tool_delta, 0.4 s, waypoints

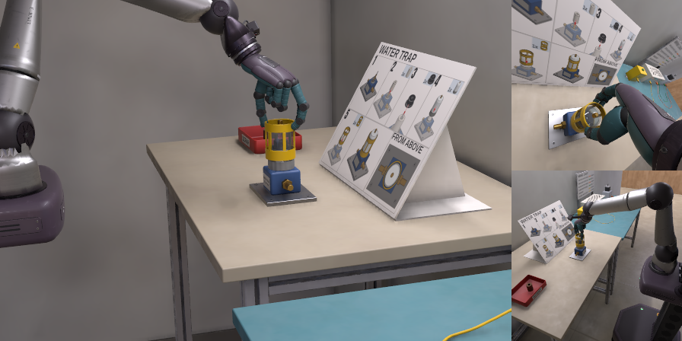R 35 345 1630, 0 100 0, 93 0 -38, 50, tips 16 14 124, 23 79 125, 6 80 125, -10 43 56, -22 42 51. Base. Camera 494, -1 26 96, 100 3 0

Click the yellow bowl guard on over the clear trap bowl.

R500501507500500500485t502539488i498478496m500480495r500500500l500500500 B500500500
